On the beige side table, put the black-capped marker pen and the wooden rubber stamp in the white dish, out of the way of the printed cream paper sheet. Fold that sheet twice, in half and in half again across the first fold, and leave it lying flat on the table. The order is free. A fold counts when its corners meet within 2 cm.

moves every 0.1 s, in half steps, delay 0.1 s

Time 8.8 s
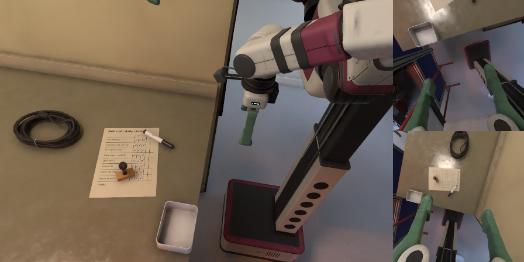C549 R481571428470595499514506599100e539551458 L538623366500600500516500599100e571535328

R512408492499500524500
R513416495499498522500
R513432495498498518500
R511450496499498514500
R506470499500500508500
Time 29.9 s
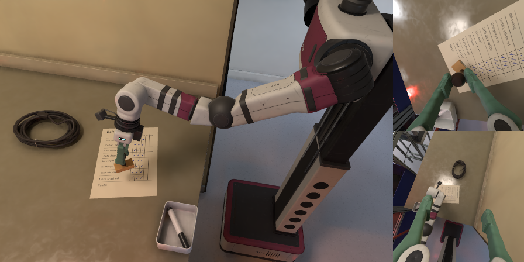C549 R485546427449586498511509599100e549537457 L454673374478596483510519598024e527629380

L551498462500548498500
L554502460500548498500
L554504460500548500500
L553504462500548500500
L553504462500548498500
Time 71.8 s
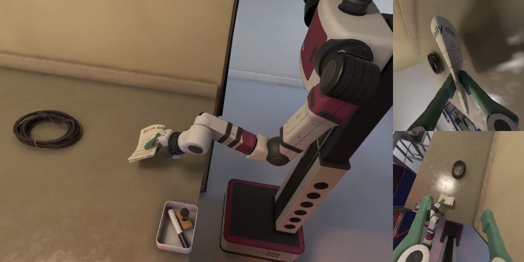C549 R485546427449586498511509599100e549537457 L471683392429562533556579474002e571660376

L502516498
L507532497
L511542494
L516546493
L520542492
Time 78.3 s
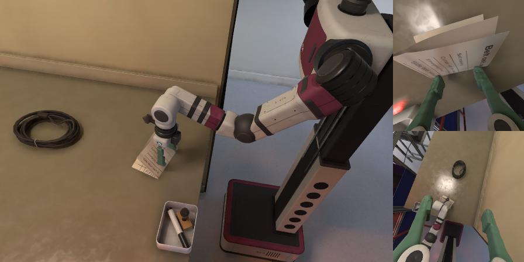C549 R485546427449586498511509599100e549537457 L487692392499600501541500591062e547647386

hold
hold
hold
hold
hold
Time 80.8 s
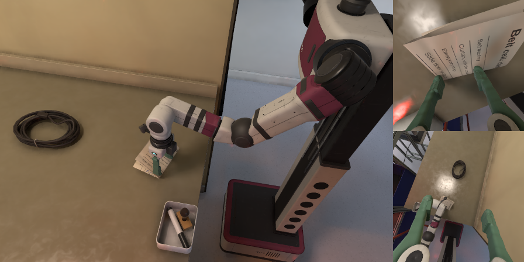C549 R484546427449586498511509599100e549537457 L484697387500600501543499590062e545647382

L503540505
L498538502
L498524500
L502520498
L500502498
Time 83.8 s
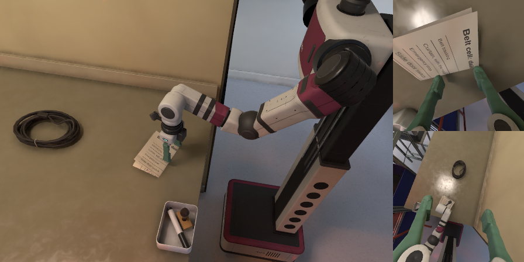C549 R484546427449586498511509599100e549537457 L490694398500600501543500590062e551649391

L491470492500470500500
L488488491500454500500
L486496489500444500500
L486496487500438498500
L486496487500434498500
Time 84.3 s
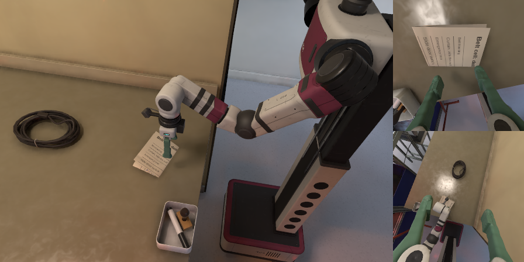C549 R485546427449586498511509599100e549537457 L488686396499600500510500599066e547647389

L487498485500434498500
L485498484500434500500
L483498484500434500500
L483500486500436500500
L485500486500438500500
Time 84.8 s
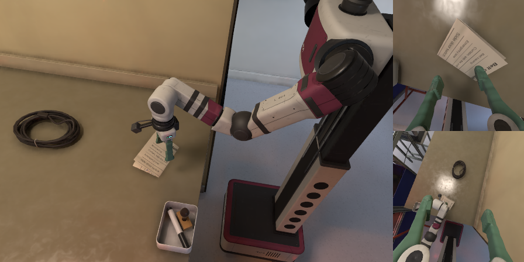C549 R485546427449586498511509599100e549537457 L484685392500600500449500586066e543644385

L488498487500444500500
L490498490500452500500
L490498492500462502500
L493500494500472502500
L497500495500482500500
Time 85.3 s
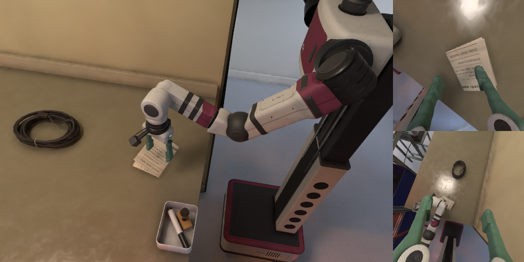C549 R485546427449586498511509599100e549537457 L480685389500600500414500552066e540642383

L498500498500490500500
hold
hold
L490512510500498500500
L477526520
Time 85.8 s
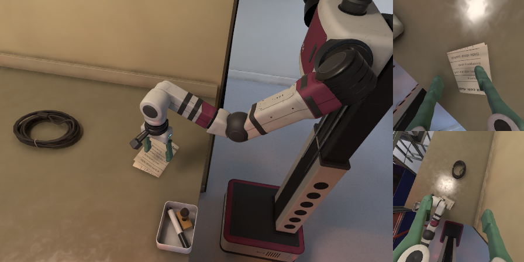C549 R485546427449586498511509599100e549537457 L480685388500600500410500543066e539642382

L477532522
L484532517
L492532509
L498534502
L500534500
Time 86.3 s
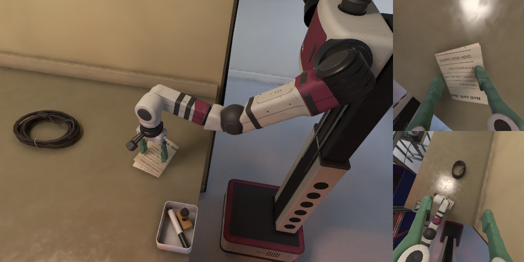C549 R485546427449586498511509599100e549537457 L475693392501600500409501542066e536638386

L500532500
L500530500
L500528500
L500518500
L502512500502500500490
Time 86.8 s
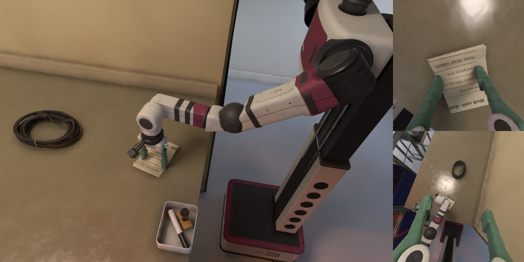C549 R485546427449586498511509599100e549537457 L475702392500600500409500542066e535637387

L500512500502500500490
L500512498500498500490
hold
L500512500502500500490
L500512500502500500490
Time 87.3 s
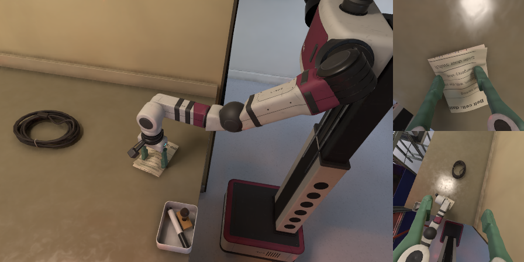C549 R486546427449586498511509599100e549537457 L475701392500600499409500542060e535637387

L500512500502500500490
L498512500500500500490
L498514502500500500490
L498514502502500500496
L500510500502500500528
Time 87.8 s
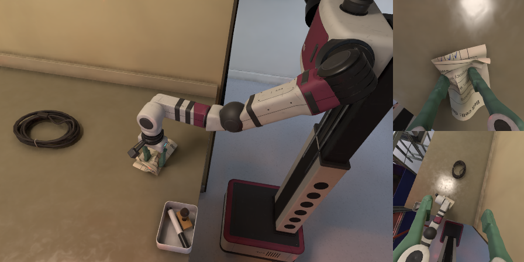C549 R486546427449586498511509599100e549537457 L475701392500600499409500542038e535637387

L500496500
L500480500
L498466500
L500456498
L504454499
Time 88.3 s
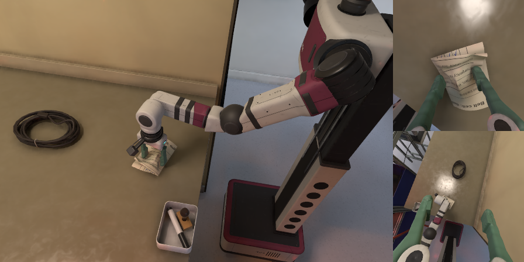C549 R484546427449586498511509599100e549537457 L475698392500600500409500542062e536638386

L504458501
L500462500
L498468500
L498482502
hold
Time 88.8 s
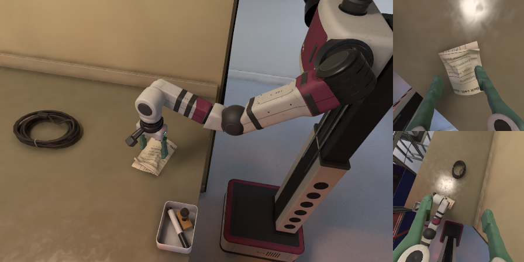C549 R485546427449586498511509599100e549537457 L475686392499600500409499542066e536638385

hold
hold
L495518493500498500503
L489536485500496500503
L487538483500494500503
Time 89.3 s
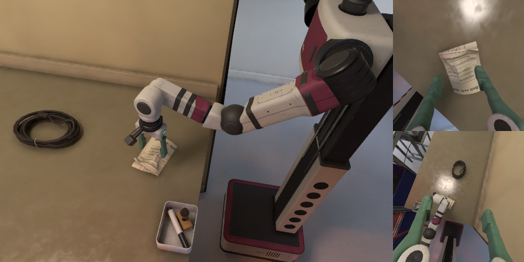C549 R485546427449586498511509599100e549537457 L475687392500600500409500542066e535638385

L489534485
L490530488
L494528489
L496526489
L496526489
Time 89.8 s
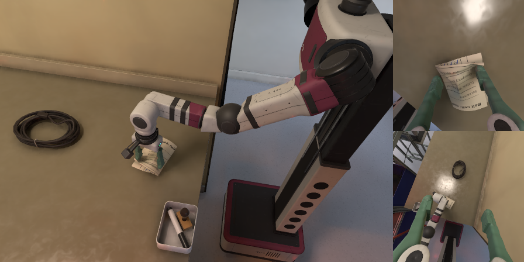C549 R485546427449586498511509599100e549537457 L472697388500600500408500539069e533635383

L496526491
L497524493
L499516496500500500497
L500512498500500500490
hold
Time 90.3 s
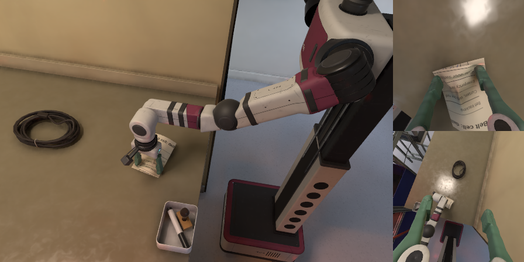C549 R486546427449586498511509599100e549537457 L471702386500600500408500539069e530632384

L500512498502500500490
L500512498502500500490
L500512500500500500490
L500512500500500500490
L502514502502500500490
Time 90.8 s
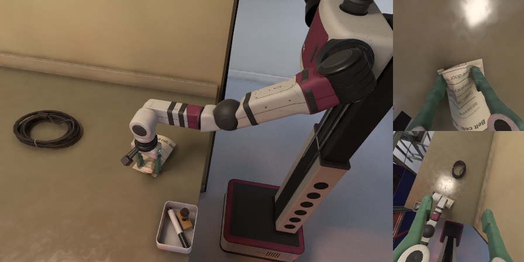C549 R486546427449586498511509599100e549537457 L471701386500600500408500539050e530632384

L502514500
L502510500500500498527
L500496500
L500480500
L500466500
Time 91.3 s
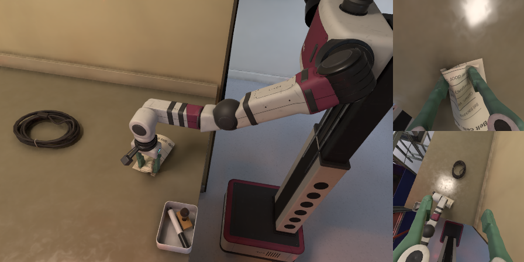C549 R485546427449586498511509599100e549537457 L471701386500600500408500539040e530632384

L502458500
L504454501
L502456500
L502462500
L500468500
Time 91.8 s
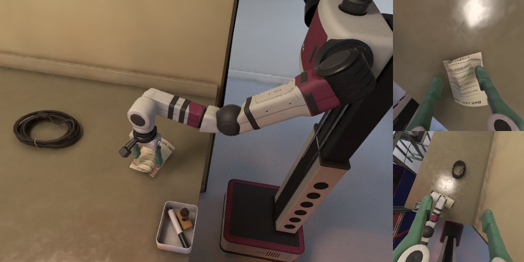C549 R485546427449586498511509599100e549537457 L471690386500600500408500539068e532635382

L500482500
hold
L500500500
hold
hold
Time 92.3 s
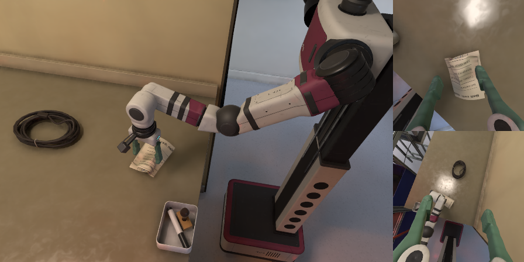C549 R485546427449586498511509599100e549537457 L471686386500600500408500539068e532635381

L508512491500500500460
L516526483500500500460
L519530479500502500460
L516524481
L510514490500500500460
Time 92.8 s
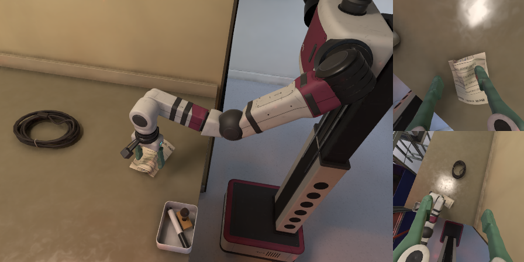C549 R485546427449586498511509599100e549537457 L474690383500600500408500540063e535638379

L505506497500500500460
L502512500500500500460
L500522502500500500462
L500528502
L500528500
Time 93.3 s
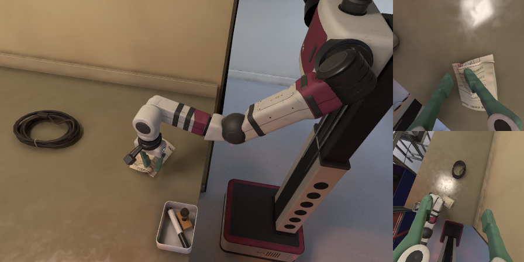C549 R485546427449586498511509599100e549537457 L475694381500600500408500540020e536640379

L500528500
L500526500
L502526500
L502524500
L500516500
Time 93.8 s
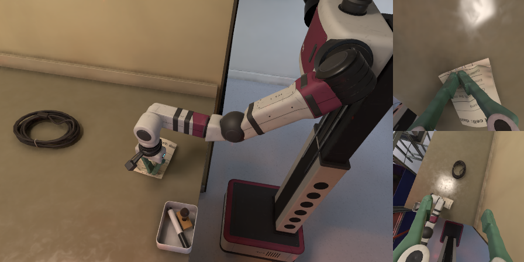C549 R485546427449586498511509599100e549537457 L475702381500600500408500540000e535639380

L502510500
L500496500
L500478500
L500460498
L502450498
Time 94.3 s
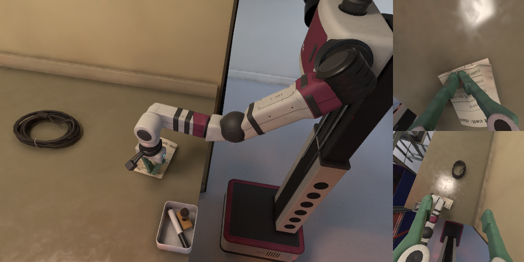C549 R485546427449586498511509599100e549537457 L475700381500600500408500540000e536640379

L502448500
L502450500
L500456500
L498466500
L498482500
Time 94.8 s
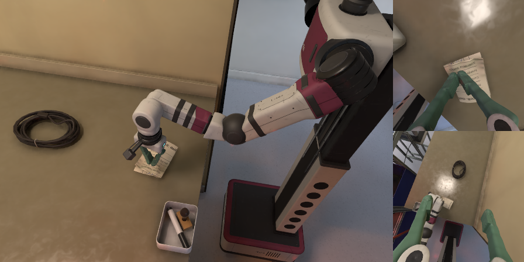C549 R485546427449586498511509599100e549537457 L475687381500600500408500540000e536640378

hold
hold
hold
hold
L487510505
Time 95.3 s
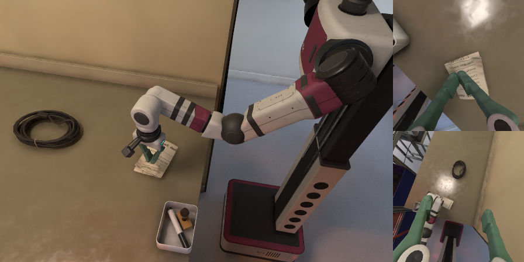C549 R485546427449586498511509599100e549537457 L475685381500600500408500540000e535639378

L471522512
L460528516
L456530515
L460528514501500504500
L469524510501500506500
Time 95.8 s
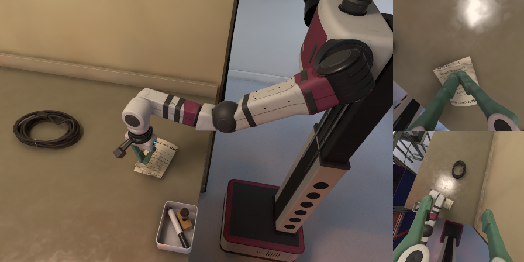C549 R485546427449586498511509599100e549537457 L467691384501600500408501540000e528629382

L484522501500500508500
L491522494500500510500
L493524492500500508500
L496524491501500506500
L493522492500500508500
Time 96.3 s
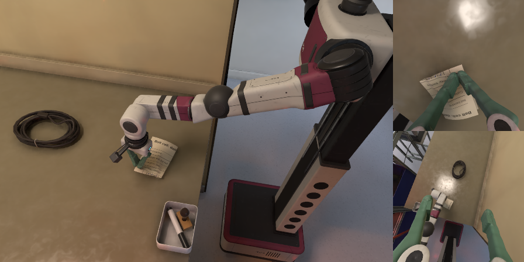C549 R485546427449586498511509599100e549537457 L463697384495600501408495540000e523621385

L495524495500500510500
L497524497500500510500
L498522498500500508500
L500514498501500504500
L504510499
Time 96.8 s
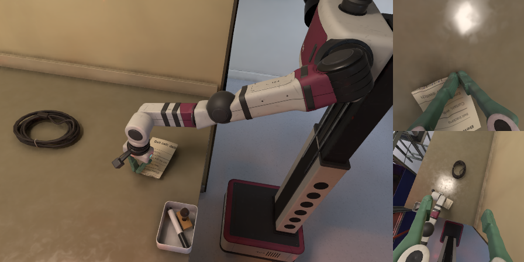C549 R485546427449586498511509599100e549537457 L461702383487599501409487540000e525625384

L504494499499500494500
L504474499500500490500
L503456503500500490500
L514450509499500487526
L531456527499500487500
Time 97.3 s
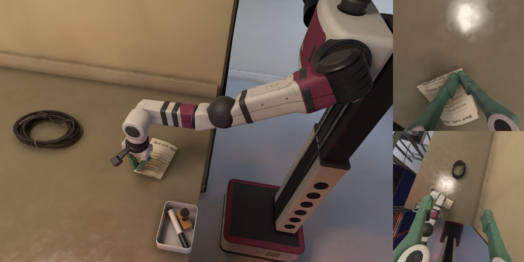C549 R484546426449586498511509599100e549537457 L462697383491600501409492540000e527628382

L546470543500500490500
L552482552500500492500
L553488556499500494500
L555494557
L553500556
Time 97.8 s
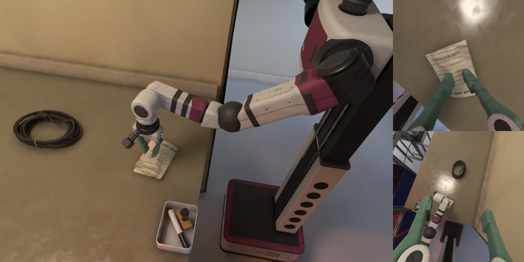C549 R485546427449586498511509599100e549537457 L473689394499600500408499540023e535637387

L542504550
L531504537
L516502520
hold
hold
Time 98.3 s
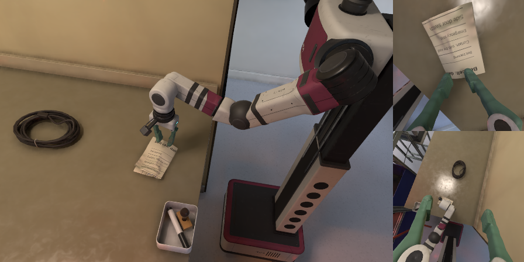C549 R485546427449586498511509599100e549537457 L484689405500600500408499540026e543642394

hold
L500500500
L502502500
L500512502500492500500
L498524502500486500500
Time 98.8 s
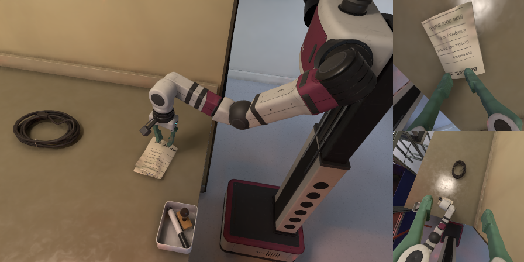C549 R485546427449586498511509599100e549537457 L483690405500600500408500540026e543642394

L498526500500488500500
L500524498500492500500
L500522500
L500522500
L500522500
